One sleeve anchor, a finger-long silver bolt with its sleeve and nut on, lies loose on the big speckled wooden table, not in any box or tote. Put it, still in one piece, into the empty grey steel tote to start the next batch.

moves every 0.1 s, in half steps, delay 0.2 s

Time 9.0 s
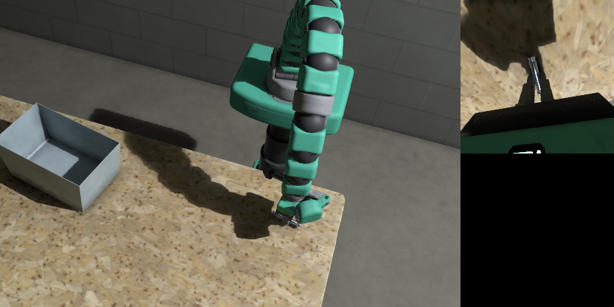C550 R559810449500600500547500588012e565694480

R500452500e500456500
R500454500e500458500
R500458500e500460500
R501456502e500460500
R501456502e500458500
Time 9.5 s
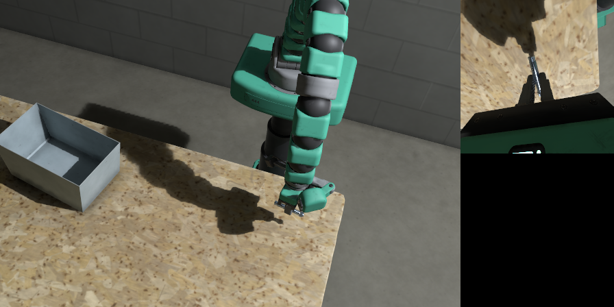C550 R559798449500600500547500588012e565681480

R499456503e500458500
R500460500e499462498
R500468500e498468494
R501482502e499482496
Re501496497
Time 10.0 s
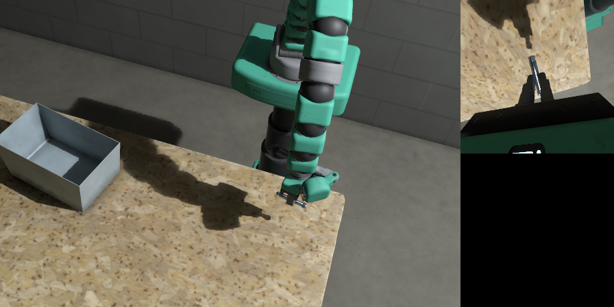C550 R559787449500600500547500588012e565670480

hold
hold
hold
R498494501
R495492503
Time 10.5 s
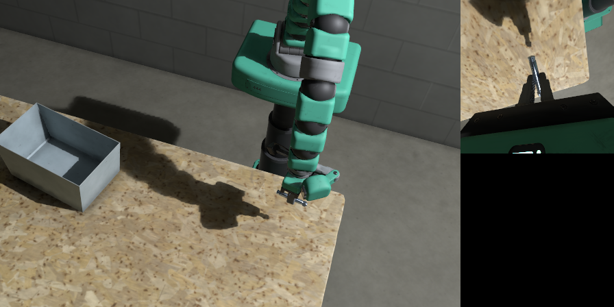C550 R559786449500600500547500588012e565668480

R491488504500498500500
R487482506500496500500
R481478508500496500500
R473476511500496500500
R466474511500496500500
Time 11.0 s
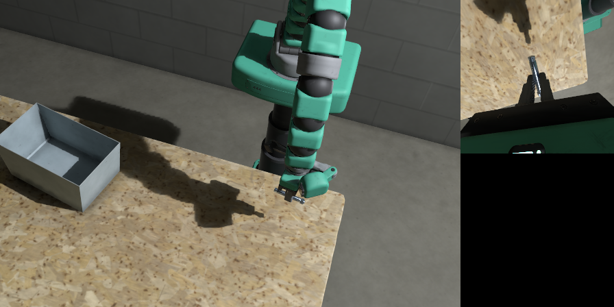C550 R557784449500600500545500589012e563667481

R459472511500496500500
R453472512500494500500
R450474512500494500500
R445474515501494502500
R440474518501492502500
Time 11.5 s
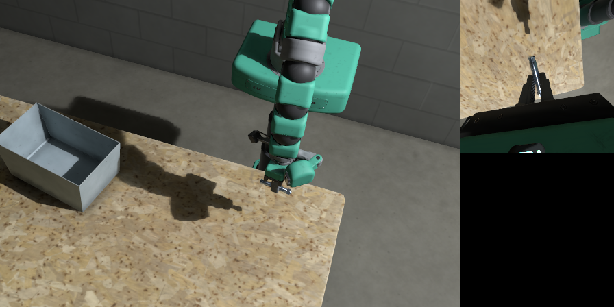C550 R546777452501600500541500591012e554662486

R436474519501492502500
R430476521500492500500
R427478520500492500500
R422480521501490502500
R421480519501490502500
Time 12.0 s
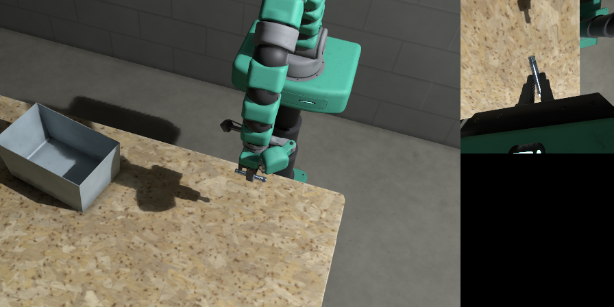C550 R529771457501600500534500594012e541658492

R418478521499490503500
R416480522498492501500e447496526
R414484526500492500500
R409488525501490502500
R409488525501490502500
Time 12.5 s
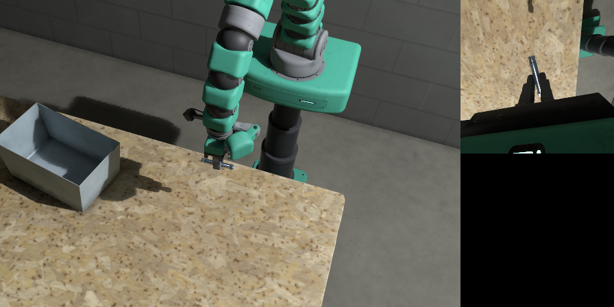C550 R507767462501600500526500597012e525657499

R406488525501490502500
R406492525499490503500
R407492523499490503500
R407492523501490502500
R407496523501490502500
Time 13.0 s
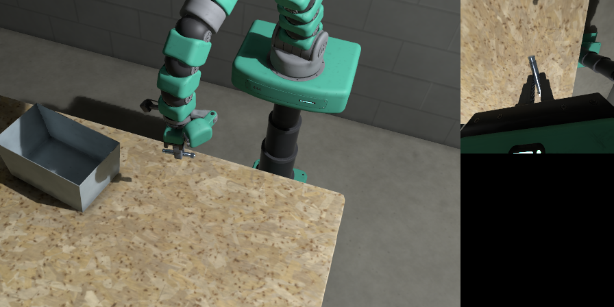C550 R481764468501600500517500599012e507659506

R405496523499490503500
R409498525499490503500
R407498523499492503500
R410502524501492502500
R416504525501492502500
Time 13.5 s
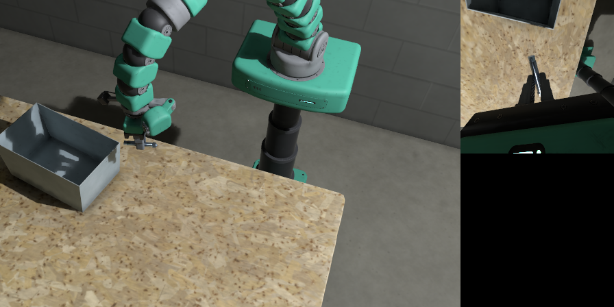C550 R456764474501600500508500600012e492665511

R416502522501492504500
R421506519501492504500
R421506515499492503500
R425508514499494503500
R429508516501494504500
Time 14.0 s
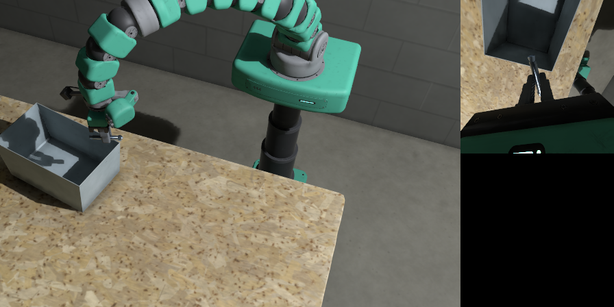C550 R433765480501600500501500600012e480675510

R437508518501494502500
R442506517499496503500
R445508515499496503500e463542498
R447506511e459538503
R452512511e457540507
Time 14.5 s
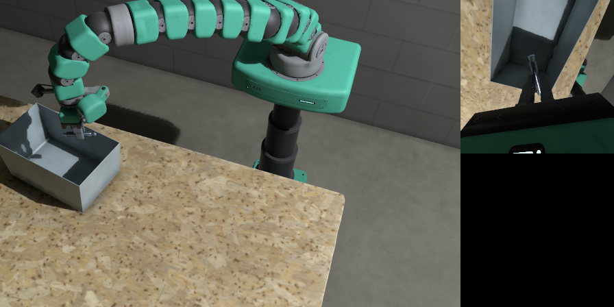C550 R415767484501600500496500600012e470688507

R460508508498498501500e462536511
R466510506e467536512
R470506506e473530513
R480508506e478528510
R486502504e485516510
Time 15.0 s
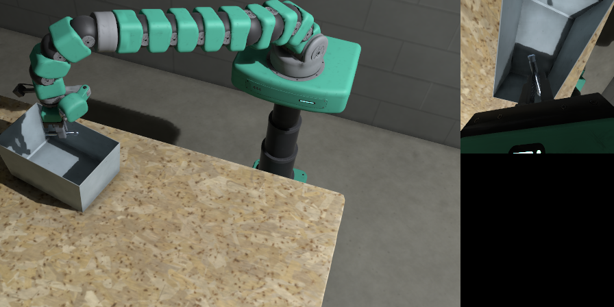C550 R404770486500600500494500600012e460698509

R492500503e491508508
R498498501e496500505
hold
hold
hold
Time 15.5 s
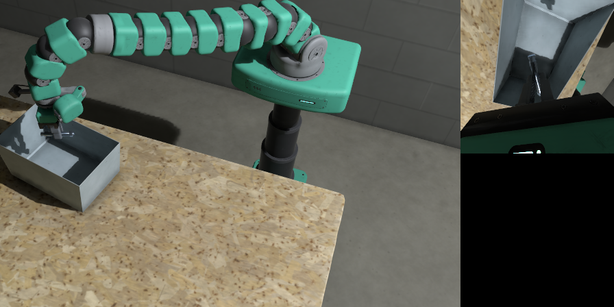C550 R401771487500600500494500600012e456703511

R501502502
R501506502e497498502
R500512500e494498509
R500518500e494500509
R499526503
R501530504
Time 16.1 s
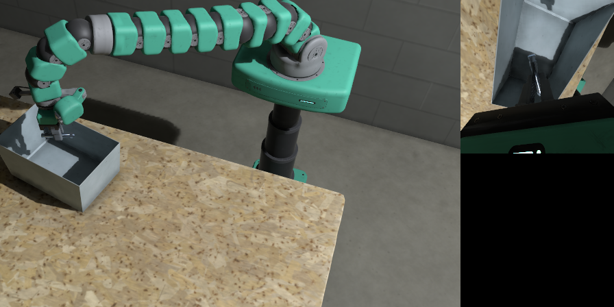C550 R401773487500600500494500600012e455703512

R499538503
R501544502
R500548500
R500546500
R497546499
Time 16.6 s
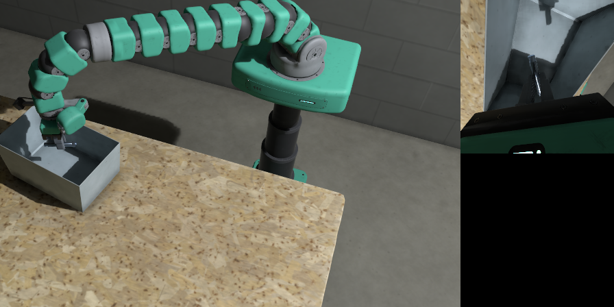C550 R401784487500600500494500600012e454706512

R498548501
R501548502
R503544501
R501538502
R499536503
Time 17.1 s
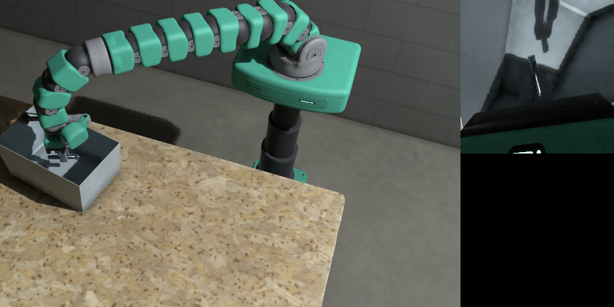C550 R400798487500600500494500600012e453715512

R499530503
R501522502
R502514503
R504508502
R501502502
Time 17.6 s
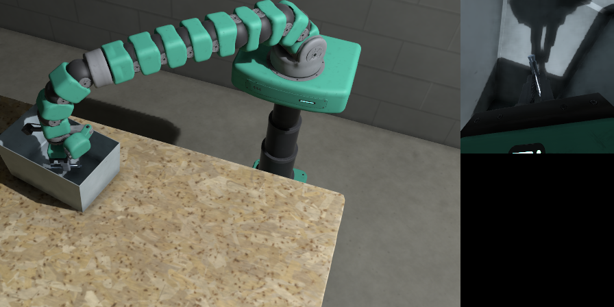C550 R400807487500600500494500600012e452722511

hold
hold
hold
R501498502
R503500501
R502504499
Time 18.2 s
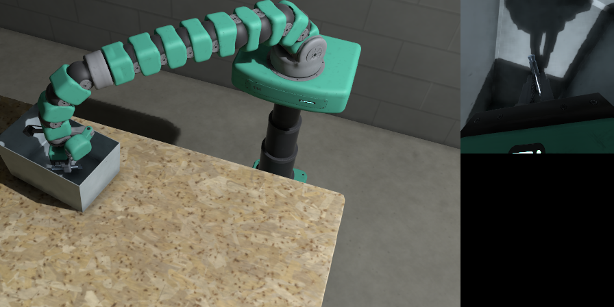C550 R400809487500600500494500600012e452722511

R500504500
R500504500
R501502502
R503502501
hold
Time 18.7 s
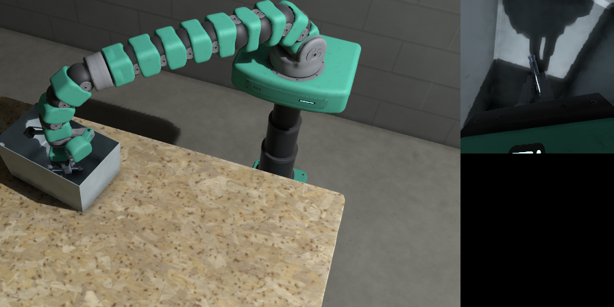C550 R400810487500600500494500600012e452723511

R500500500
R498500501
R501502502
R502502503
R501502502
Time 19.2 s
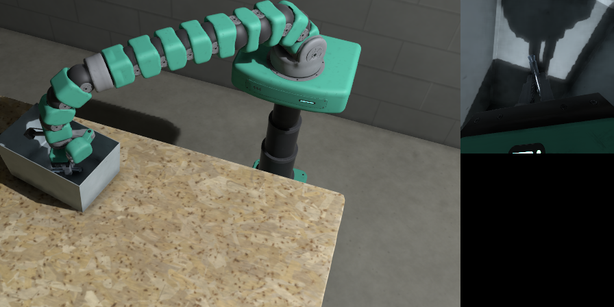C550 R400811487500600500494500600012e452724511

R501502502
R501502502
R501502502
R500502500
R500502500
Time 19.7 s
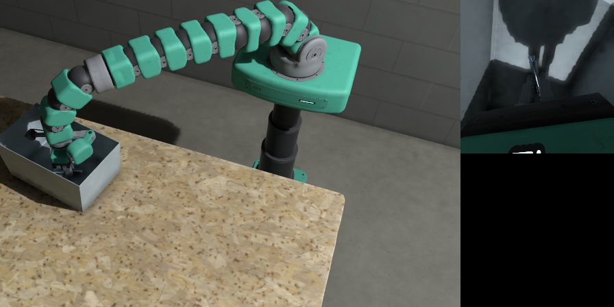C550 R401813487500600500494500600012e452725511

R501496502
hold
hold
R500498500
hold
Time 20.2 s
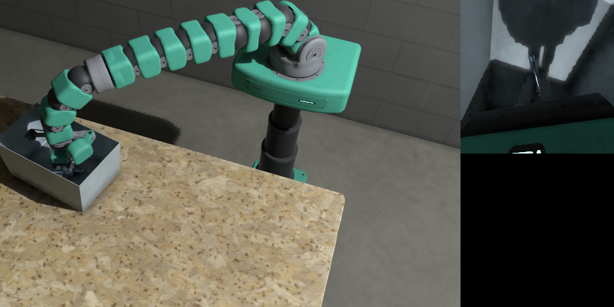C550 R401813487500600500494500600012e452725511

hold
R501496502500500500527
R501498502
R500498500
hold
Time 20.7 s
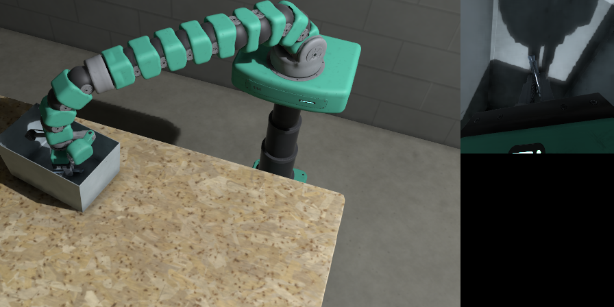C550 R401813487500600500494500600015e452725511

hold
hold
R501492502
R500486500
R500478500
R498472501
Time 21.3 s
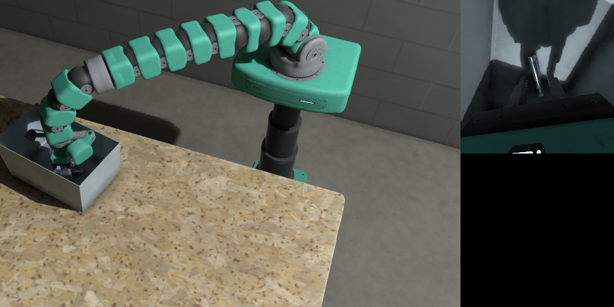C550 R401812487500600500494500600039e452725511

R499462503
R498454501
R502446499
R503444501
R503444501
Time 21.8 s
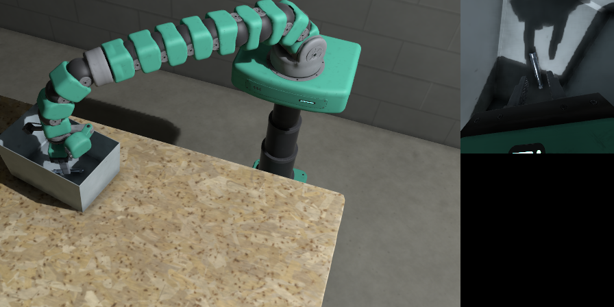C550 R400805487500600500494500600039e453719511

R502442499
R500438500
R502436503
R503438505
R504440502
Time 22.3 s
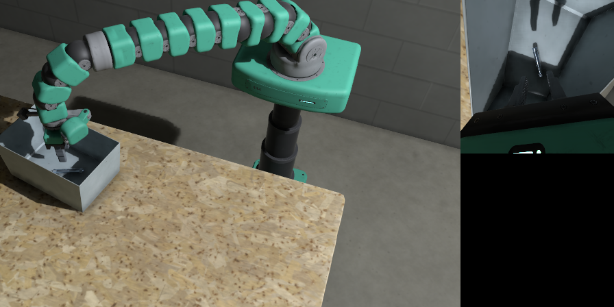C550 R401790487500600500494500600039e454709512

R504444502
R506444501
R508446502
R508454504
R508462504
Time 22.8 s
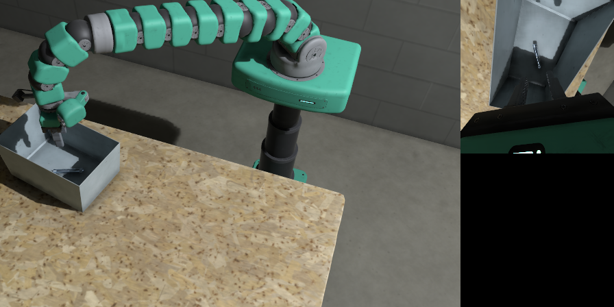C550 R402774487500600500494500600039e456699513

R506468506
R505476504
R505486504
R504492502
R501496502
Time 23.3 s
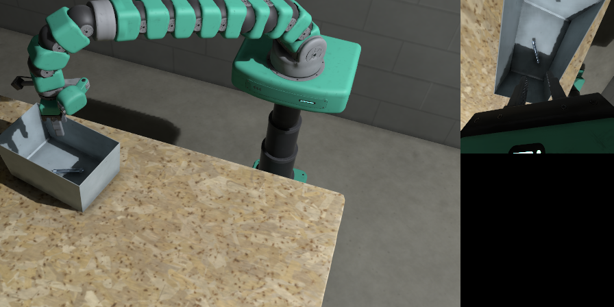C550 R404765488500600500494500600039e458692514

hold
hold
hold
hold
hold
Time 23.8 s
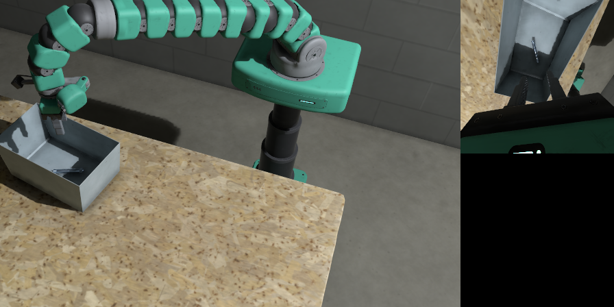C550 R404764488500600500494500600039e458692514

hold
hold
hold
hold
hold
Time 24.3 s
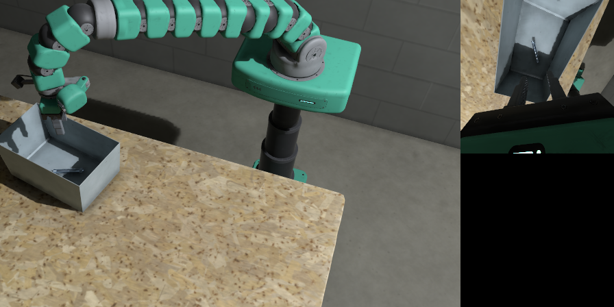C550 R404764488500600500494500600039e458692514

hold
hold
hold
hold
hold
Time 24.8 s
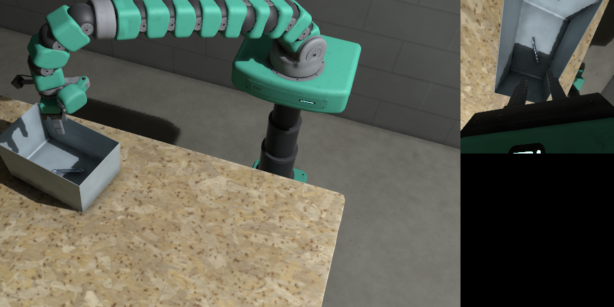C550 R404764488500600500494500600039e458692514

done
